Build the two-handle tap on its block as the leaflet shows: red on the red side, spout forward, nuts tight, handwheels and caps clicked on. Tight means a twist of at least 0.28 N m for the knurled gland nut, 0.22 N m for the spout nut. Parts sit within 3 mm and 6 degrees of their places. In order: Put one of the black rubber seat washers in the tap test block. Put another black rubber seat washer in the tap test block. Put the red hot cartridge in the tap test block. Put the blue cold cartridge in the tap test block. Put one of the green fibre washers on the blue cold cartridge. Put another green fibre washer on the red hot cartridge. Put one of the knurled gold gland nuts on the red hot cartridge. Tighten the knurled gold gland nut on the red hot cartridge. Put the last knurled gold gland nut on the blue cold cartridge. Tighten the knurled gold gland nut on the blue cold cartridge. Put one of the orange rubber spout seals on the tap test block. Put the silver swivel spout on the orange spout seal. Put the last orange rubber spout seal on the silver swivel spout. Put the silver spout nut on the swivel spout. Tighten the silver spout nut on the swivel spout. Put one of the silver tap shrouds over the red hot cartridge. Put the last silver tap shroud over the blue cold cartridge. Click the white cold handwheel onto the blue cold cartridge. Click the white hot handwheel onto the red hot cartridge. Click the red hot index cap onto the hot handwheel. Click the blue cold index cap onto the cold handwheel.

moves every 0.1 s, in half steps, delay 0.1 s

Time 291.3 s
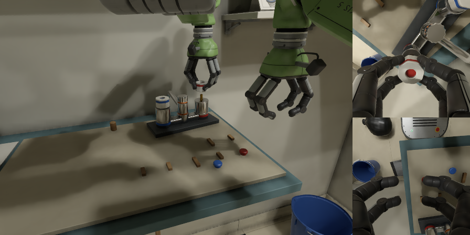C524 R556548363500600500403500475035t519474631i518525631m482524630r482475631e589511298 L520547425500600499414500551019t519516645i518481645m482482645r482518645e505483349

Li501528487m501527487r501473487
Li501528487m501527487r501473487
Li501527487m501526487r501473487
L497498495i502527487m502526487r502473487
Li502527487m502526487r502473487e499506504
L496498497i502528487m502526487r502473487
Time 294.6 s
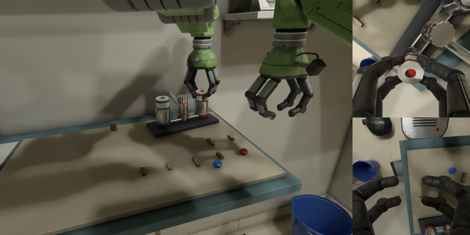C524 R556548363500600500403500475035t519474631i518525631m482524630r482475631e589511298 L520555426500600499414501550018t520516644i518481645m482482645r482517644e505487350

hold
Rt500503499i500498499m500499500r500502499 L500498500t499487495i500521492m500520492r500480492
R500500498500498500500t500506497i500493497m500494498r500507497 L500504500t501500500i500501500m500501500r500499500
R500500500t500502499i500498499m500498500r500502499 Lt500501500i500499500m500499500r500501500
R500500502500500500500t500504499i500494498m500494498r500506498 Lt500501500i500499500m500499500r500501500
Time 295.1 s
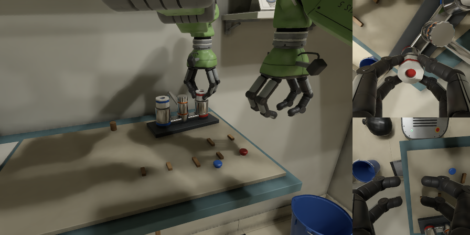C524 R556548363500600500403500475027t519478629i518521629m482521629r482479629e589511298 L520555426500600500414500551022t521517645i518480645m482481645r482518645e505487350

Rt500498501i500500501m500500501r500500501 L500500500t499501500i500499500m500499500r500501500
Rt500499501i500502501m500502501r500498501 L500490498t499502500i500499500m500498500r500502500
Ri500503502r500497502 L500474498t499509501i500494501m500492501r500508501
Ri500502501m500502501 L501458496t498511501i500492500m500490501r500510501
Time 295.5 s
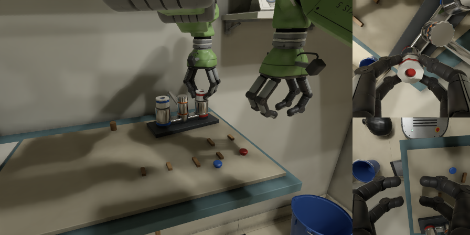C524 R556548364500600500403500475028t519478630i518521630m482521630r482479630e589511298 L520554426500600499414500550027t520520645i518477646m482478645r482521645e505486350

R499498496 L497450493t498511501i500492500m500492501r500507501e498490498
R496500497 L490454486500496500500t499504501i500497501m500497501
R489506502 L474462477500488500500t500500501i500500501r500501501
R484514507 L454472465498480500500t500498500i500502500m500501500
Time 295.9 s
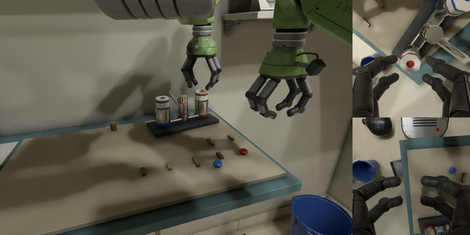C524 R556548364500600500403500475029t519478630i518522631m482522631r482478631e589511298 L519545424500600500413500548046t518531647i518469647m482470647r482529646e505485348

R484522511e493506515 L436482452498472500500
R481526513 L423490441498464500500i500501500
R477532516 L414498435498460500500
R474538518 L411504433498458500500
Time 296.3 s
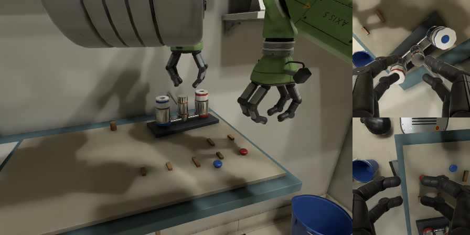C524 R552554367500600500403500475029t519478630i518522631m482522631r482478631e588513301 L505541414501600500404500528042t518529646i518471647m482471646r482529647e498488339

R472540521 L411506431498458502500e462526442
R471542523 L415508429498460502500
R474540522 L424508437498464500500
R474536518 L433508447498468500500
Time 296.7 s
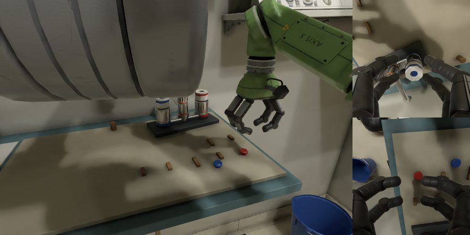C524 R546563372500600499403500475029t519478630i518522631m482522631r482478631e584519307 L487542400500600501400500499042t518529646i518471647m482471646r482529647e490494325

R479534512 L444512453496472501500
R484528509502502500500 L453512459496476501500
R491524504 L465512469498482500500
R498520502 L473516479500488500500
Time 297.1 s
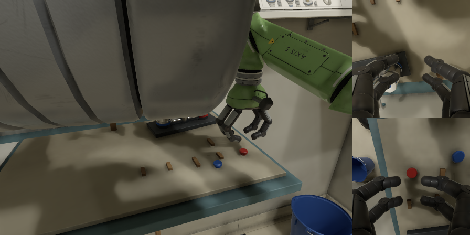C524 R542570374500600500403500476029t519478630i518522631m482522631r482478631e582523310 L475545390501600500402501479042t518529646i518471647m482471646r482529647e486496316

R500514500 L486514487500494502500
R500508500 L495512493
R500504500 L501506496
hold
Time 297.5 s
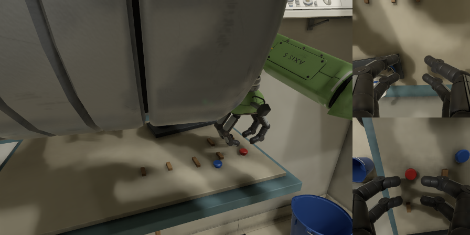C524 R541573375500600500403500476029t519478630i518522631m482522631r482478631e582524311 L473548388500600499403500475042t518529646i518471647m482471646r482529647e485498313

hold
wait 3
L502500498
hold
L502500498
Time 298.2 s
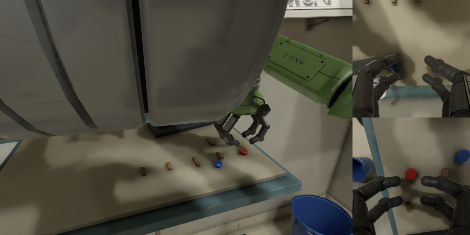C524 R541573375500600500403500476029t519478630i518522631m482522631r482478631e582524311 L473548388500600499403500475042t518529646i518471647m482471646r482529647e486498313

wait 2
R501504496
R501512496
R500520498e500500498
R500524498
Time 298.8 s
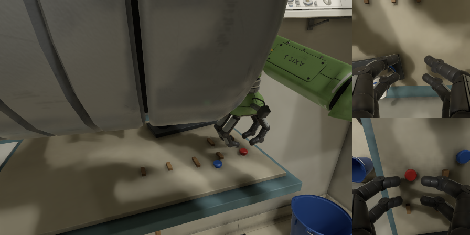C524 R541574375500600500403500476029t519478630i518522631m482522631r482478631e582525310 L473548388500600499403500475042t518529646i518471647m482471646r482529647e486498313

R501520496
R503512496
hold
R500502498
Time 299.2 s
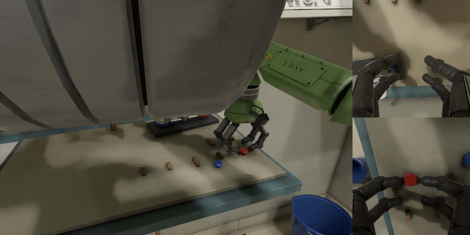C524 R541578375500600500403500476029t519478630i518522631m482522631r482478631e582525310 L473548388500600499403500475042t518529646i518471647m482471646r482529647e486498313

R500500498
hold
Rt500504500i500497500m500497500r500503500
R500500498500498500500t500506500i500495500m500495500r500505500
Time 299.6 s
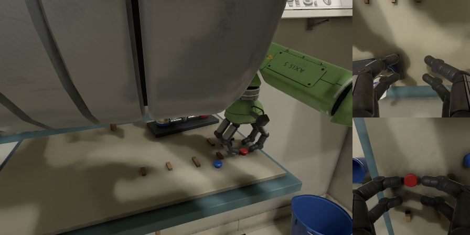C524 R541579375500600500403500476028t519478630i518522631m482522631r482478631e582525310 L473548388500600499403500475042t518529646i518471647m482471646r482529647e486498313

Ri500495500m500495500r500505500
Ri500495500m500495500r500505500
Rt500502500
R498498500500502500500t500499499i500497498m500497498r500503498
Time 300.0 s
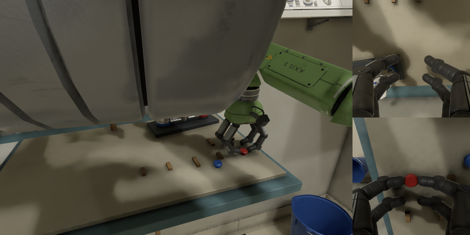C524 R541579375500600500403500475018t519483631i518517631m482516631r482484631e582525310 L473548388500600499403500475042t518529646i518471647m482471646r482529647e486498313

Rt500503497i500492495m500493496r500507496
R500498498t499507495i500487492m500489493r500511493
Ri500489495
Rt500510496i500488496m500492497r500508497
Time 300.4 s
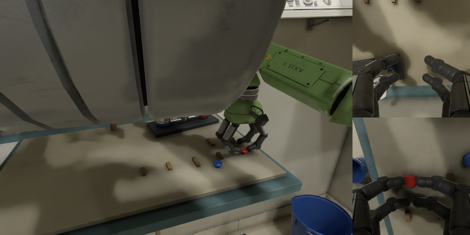C524 R541578375500600500403500476015t518483630i518514628m482508625r482492625e582525310 L473548388500600499403500475042t518529646i518471647m482471646r482529647e486498313

Rt501509496i500490497m500496500r500504500
R500496498t500507496i500493498m500499501r500501501
R500492498t500505497i500495499m500501502r500499502
R500482500i500497500m500503502r500497502
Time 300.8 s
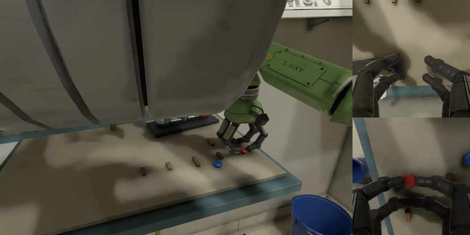C524 R541578375500600500403500476014t518483631i518514629m482507627r482493627e582525310 L473548388500600499403500475042t518529646i518471647m482471646r482529647e486498313

R502472502t500503498i500498500m500504502r500496502
R497464514i500499500
R491460527t500502498m500503501r500497501
R483460539t500501499r500497501
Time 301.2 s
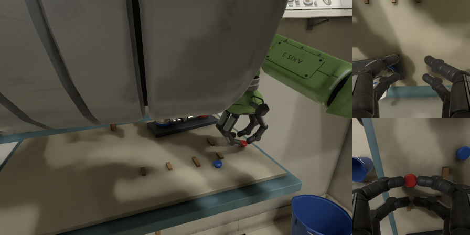C524 R541572377500600500403500476016t518484631i518515631m482510629r482490629e581523311 L473548388500600499403500475042t518529646i518471647m482471646r482529647e486498313

R479460549i500498499m500502501
R476456563m500502501
R473454570r500499501
R467450579i500499500
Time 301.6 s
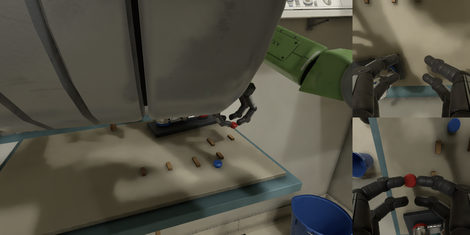C524 R536563389500600500403500476016t518483631i518515631m482513630r482487629e575519322 L473548388500600499403500475042t518529646i518471647m482471646r482529647e486498313

R464448585
R463448593
R464450595t500501500
R465454589r500499500
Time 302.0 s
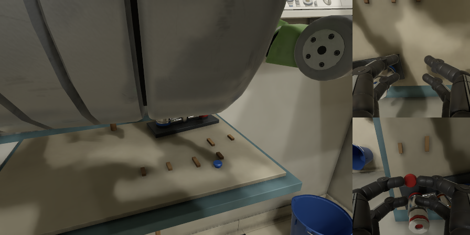C524 R528553408501600499403500476016t518483631i518516631m482513630r482487630e566509340 L473548388500600499403500475042t518529646i518471647m482471646r482529647e486498313

R467458579
R472466566
R478474555
R485490540
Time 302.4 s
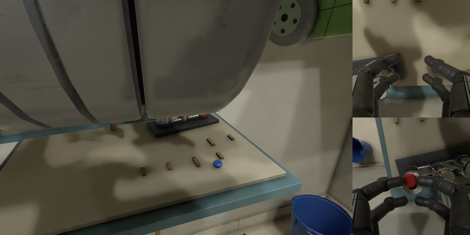C524 R521545424501600499403500476016t518483631i518516631m482513630r482486630e557498356 L473548388500600499403500475042t518529646i518471647m482471646r482529647e486498313

R489502526
R495512513
R501512504
R502508498
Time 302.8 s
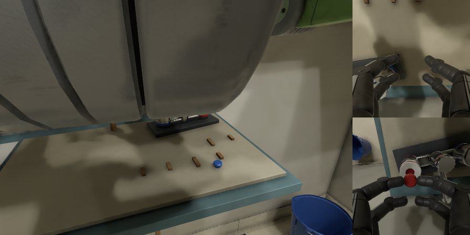C524 R519546430500600499403500476016t518483631i518516631m482513630r482486630e555493362 L473548388500600499403500475042t518529646i518471647m482471646r482529647e486498313

hold
hold
R502498498
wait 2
R501502494
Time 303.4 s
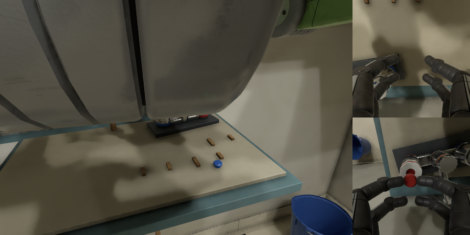C524 R519547430500600500403500476016t518483631i518516631m482513630r482486630e555494362 L473548388500600499403500475042t518529646i518471647m482471646r482529647e486498313

R501508492
R499516494
R499520496
R501516496
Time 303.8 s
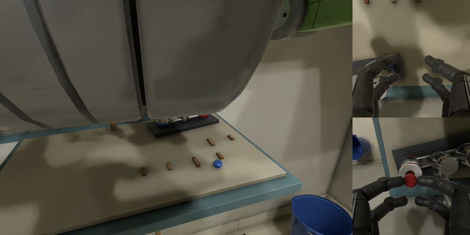C524 R519549429500600500403500476016t518483631i518516631m482513630r482486630e555495361 L473548388500600499403500475042t518529646i518471647m482471646r482529647e486498313

R501510496
R501504496
hold
hold
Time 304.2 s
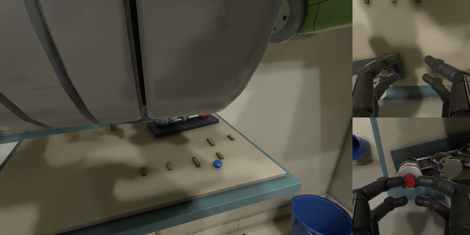C524 R518551429500600500403500476016t518483631i518515631m482513630r482486630e555497361 L473548388500600499403500475042t518529646i518471647m482471646r482529647e486498313

R502500498t500501500
R502500498500498500500t500499500i500499500
R502500498i500501500m500501500r500499500
Rt500498500i500502500m500502500r500498500
